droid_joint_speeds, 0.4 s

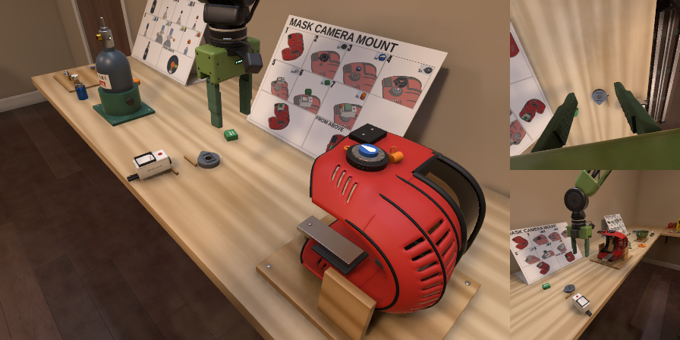R joints -4 44 95 0 41 114, 908 59 157, 0 0 -100, -94 34 0, 64. Torso joints 655. Camera 382 -217 462, 74 32 -59, 40 -92 1

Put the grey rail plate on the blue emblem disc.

[-0.15, 0.21, -0.17, 0.01, -0.04, -0.34, 0.38, 0.000]
